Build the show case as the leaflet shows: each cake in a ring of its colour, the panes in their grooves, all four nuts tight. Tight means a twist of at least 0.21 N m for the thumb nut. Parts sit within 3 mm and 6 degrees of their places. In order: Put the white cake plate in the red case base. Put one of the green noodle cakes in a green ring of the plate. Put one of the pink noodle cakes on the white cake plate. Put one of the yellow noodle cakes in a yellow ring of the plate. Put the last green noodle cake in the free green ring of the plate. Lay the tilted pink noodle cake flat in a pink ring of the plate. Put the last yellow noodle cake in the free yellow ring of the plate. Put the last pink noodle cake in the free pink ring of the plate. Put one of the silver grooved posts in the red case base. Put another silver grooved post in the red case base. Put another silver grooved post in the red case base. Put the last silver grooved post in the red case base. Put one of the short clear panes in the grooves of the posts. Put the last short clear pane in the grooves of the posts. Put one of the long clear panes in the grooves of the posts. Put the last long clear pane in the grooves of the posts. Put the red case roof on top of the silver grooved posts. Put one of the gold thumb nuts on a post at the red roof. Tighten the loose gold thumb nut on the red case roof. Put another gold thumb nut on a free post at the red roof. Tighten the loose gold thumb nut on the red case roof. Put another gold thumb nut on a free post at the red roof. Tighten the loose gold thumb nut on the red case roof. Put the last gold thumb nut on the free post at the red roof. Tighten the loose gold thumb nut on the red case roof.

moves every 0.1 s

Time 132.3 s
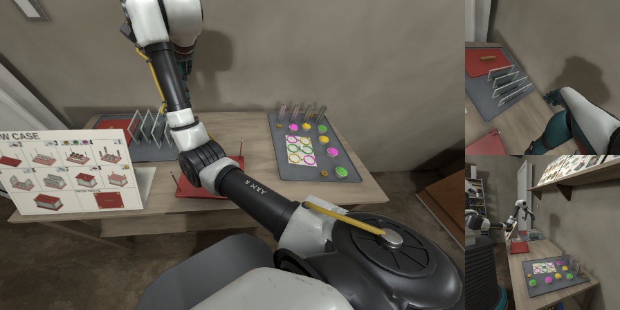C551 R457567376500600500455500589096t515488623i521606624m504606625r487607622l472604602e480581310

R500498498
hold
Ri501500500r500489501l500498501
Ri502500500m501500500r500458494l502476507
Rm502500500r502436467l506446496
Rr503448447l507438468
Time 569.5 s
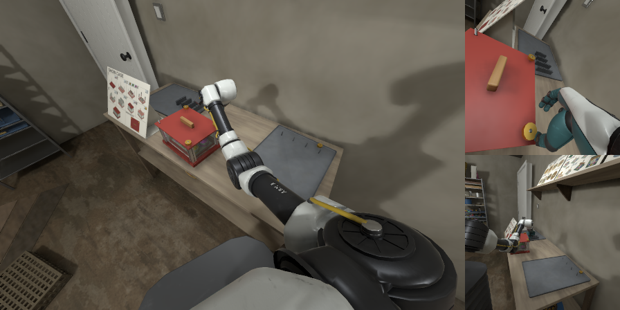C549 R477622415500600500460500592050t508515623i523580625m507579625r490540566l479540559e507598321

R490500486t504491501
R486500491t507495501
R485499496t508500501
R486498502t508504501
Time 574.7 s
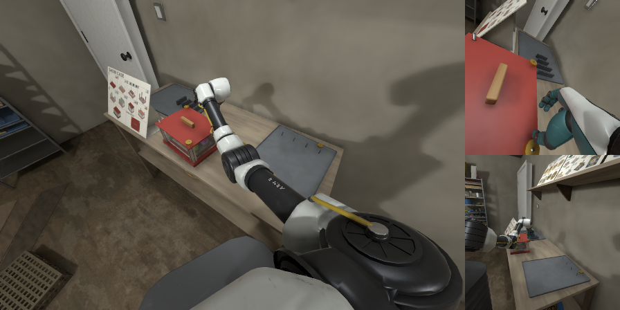C549 R472622419500600501459499591046t513519624i523580625m506579625r490540566l478539559e504593323

R508499498t497492500
R507499497
R507499497t499490500
R506499496t500490500
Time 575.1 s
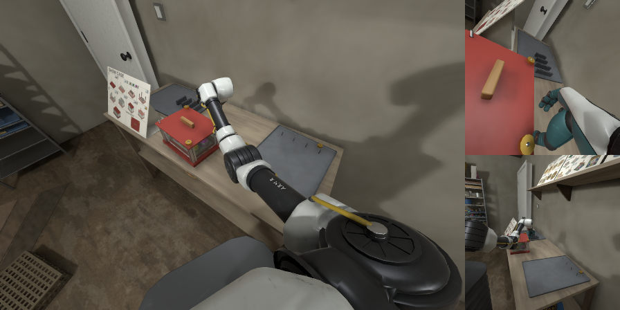C549 R475622419500600501459499591047t511518624i523580625m506579625r490540566l478539559e505593323

R505500494t501490500
R504500492t502490500
R504500491t503490500
R502499491t505491500
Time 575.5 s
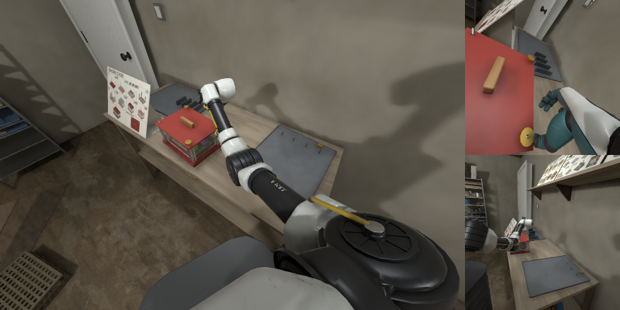C549 R477622418500600501459499591052t511512624i523580625m506579625r490540566l478539559e506596322

R500499491
R499499491t506495500
R499499491t507497501
R497499491t508499501
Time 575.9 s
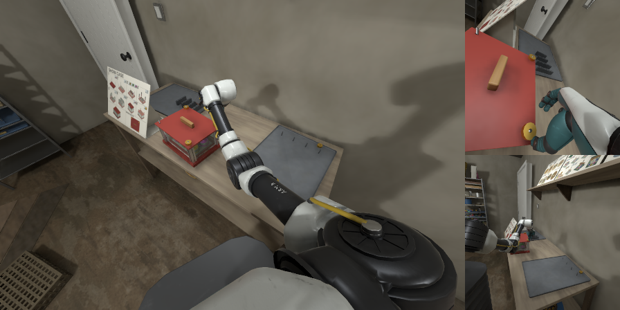C549 R477622416501600501459499591056t512508624i523580625m506579625r490540566l478539559e507598321

R496499491t508501501
R494499492t508502501
R493499492t509504500
R493498493t507507500
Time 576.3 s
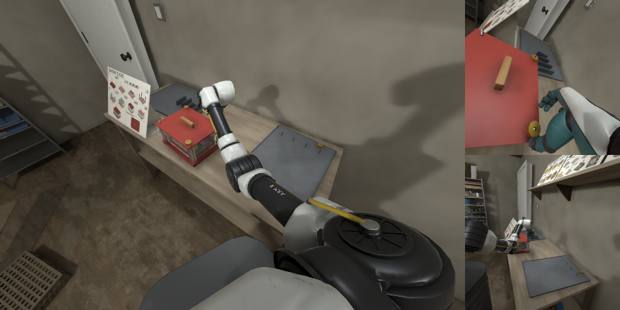C549 R476622414501600501459500591058t514506624i523580625m506579625r490540566l478539559e506600319

R493498495t507509500
R492498497t505510500
R492498498t503511500
R491497499t503512500
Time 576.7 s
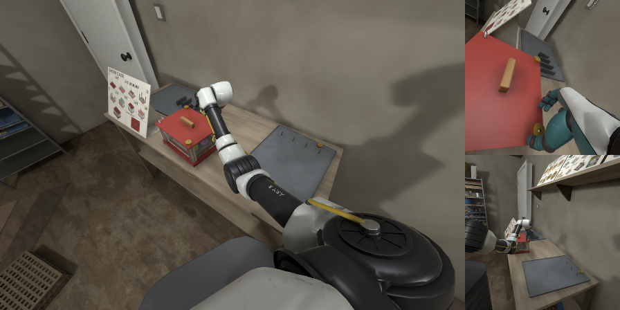C549 R474622413501600500459500591056t520509625i523580625m506579625r490540566l478539559e505600319

R492497500t501513499
R493497502t499513499
R495498503t497511499
R496498503t495508499
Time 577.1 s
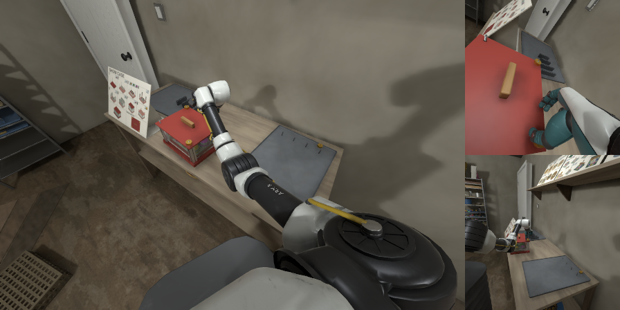C549 R471622414501600500459500591044t520520624i523580625m506579625r490540566l478539559e504598319

R497499502t495503500
R498498503t495500500
R499498504t494499500
R500498505t494497500
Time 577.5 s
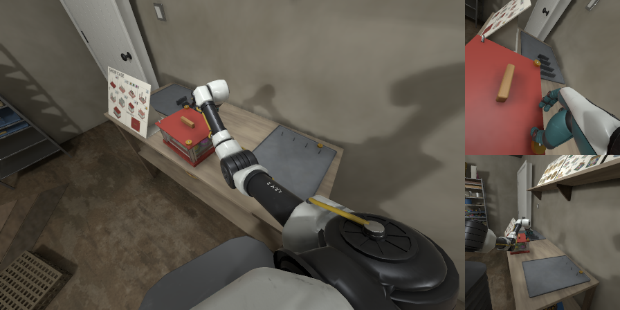C549 R470622416500600500459500591044t518521624i523580625m506579625r490540566l478539559e503596320

R501499505t494496500
R503499505t493495500
R505499504t493495500
R506499503t493494500
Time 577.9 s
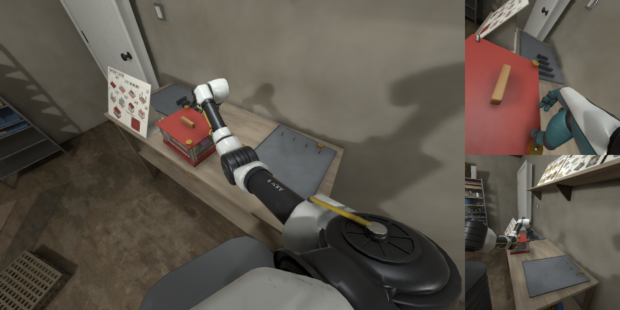C549 R471622418500600501459500591045t516519624i523580625m506579625r490540566l478539559e503594322

R506499503t493493500
R507499502t493492500
R508499501t493491500
R509500499
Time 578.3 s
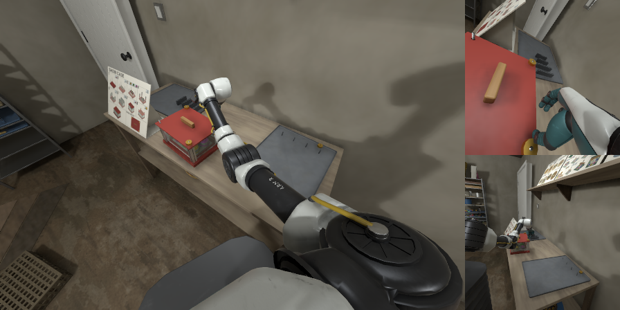C549 R473622420500600501459499591046t513519624i523580625m506579625r490540566l478539559e504593323

R507500497t496490500
R507500496t497489500
R505499495t500489500
R505499494t501489501
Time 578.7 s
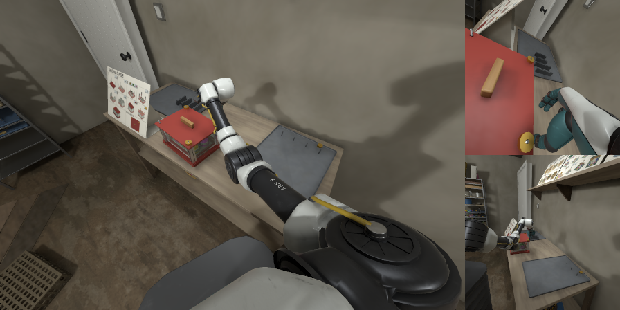C549 R476622419500600501459499591052t509513624i523580625m506579625r490540566l478539559e505594323

R504499493t504493501
R503500493t505494501
R502499493t506497500
R501498493t507499500
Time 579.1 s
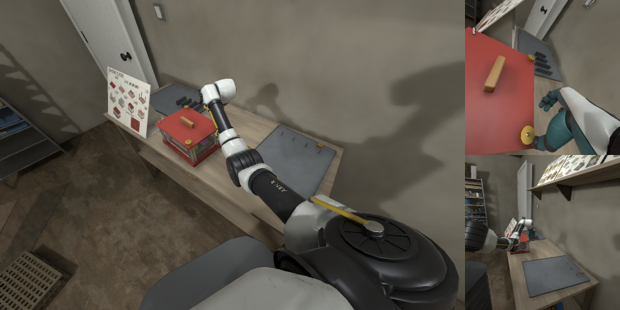C549 R477622418500600501459499591056t510509625i523580625m506579625r490540566l478539559e507597322

R499499491t507500500
R498499491t508500500
R497498490t508500500
R496498492t509502500
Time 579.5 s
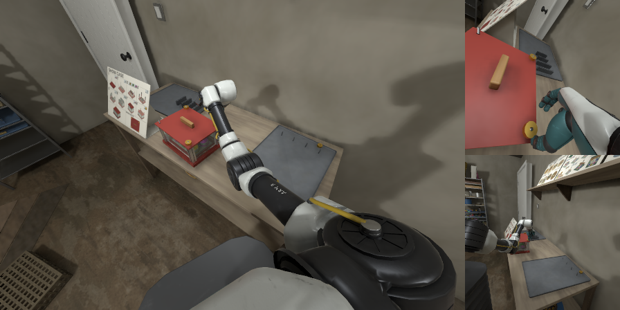C549 R477622415501600501459499591055t512510624i523580625m506579625r490540566l478539559e507599320

R494498492t508503500
R492498493t509503500
R491498493t510504500
R499498499500500500500
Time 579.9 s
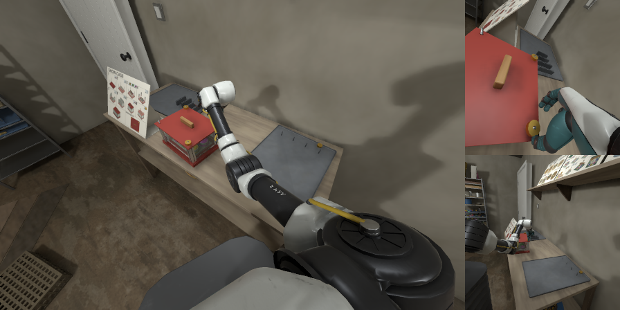C549 R476622413501600501459500591054t511511624i523580625m506579625r490540566l478539559e506600319

Rt512505501
Rt512506500
hold
Rt510507500
Rt509508500
R496497498
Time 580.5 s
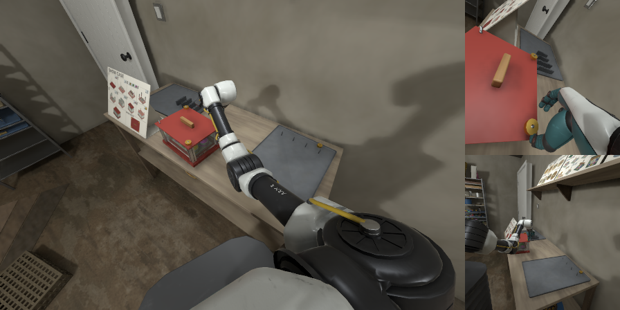C549 R478622414502600501458500591053t515511624i523580625m506579625r490540566l478539559e506600320

R497494497t509509500
R498490496t505504500i500497500m500497500
R497486493500501501500t501507499m500497499
R495482489500501502500t501515498i500494499m500493498r500500497l501501498
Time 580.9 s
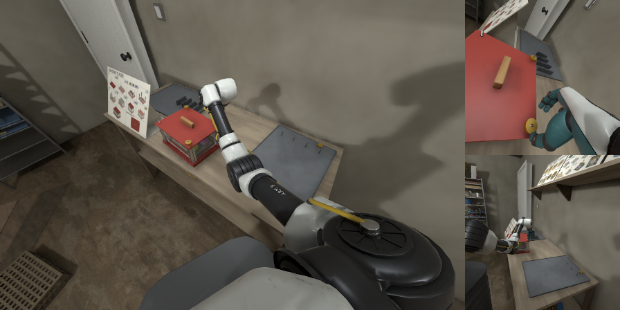C549 R477619412501600501459500591047t516515624i523577625m506577625r490540566l478539559e507600319

R494486485499500502500t501521497i500492499m500492498l501501497
R495494484t500518497i500490499m500490498r500500497
R497498489t500514497i499490499m500491499r500500497l500500498
Rt498489502i500503501m500504502r500500502l500500502
